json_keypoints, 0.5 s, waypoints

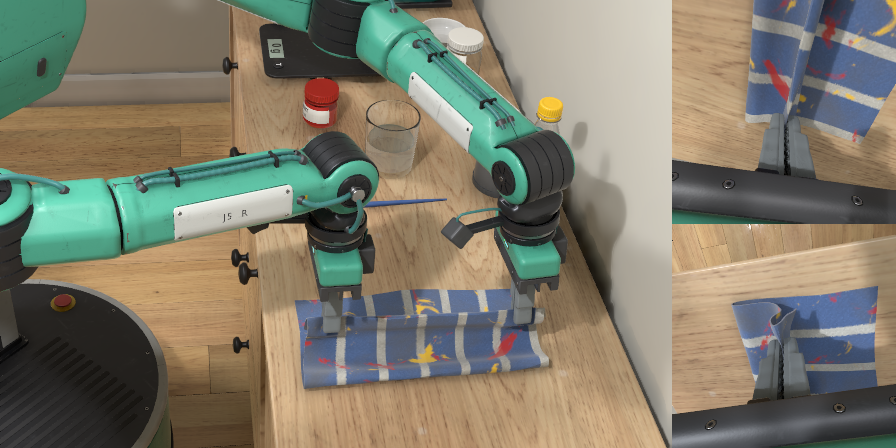R 675 47 860, 7 -7 -100, -72 69 -10, 2. L 841 211 860, 12 -1 -99, -72 69 -10, 2. Camera 1205 -696 1788, -44 62 -65, 79 62 5
{"right": {"points": [666.5, 55.2, 979.4, 682.5, 39.3, 861.0, 666.6, 54.5, 858.9]}, "left": {"points": [826.6, 212.7, 978.6, 833.4, 219.0, 858.5, 849.3, 203.7, 860.6]}}

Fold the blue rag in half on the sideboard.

{"right": {"points": [659.0, 61.1, 966.5, 669.1, 50.5, 847.0, 654.1, 64.8, 846.2]}, "left": {"points": [821.4, 219.8, 966.4, 821.5, 229.6, 846.4, 836.3, 215.4, 847.0]}}
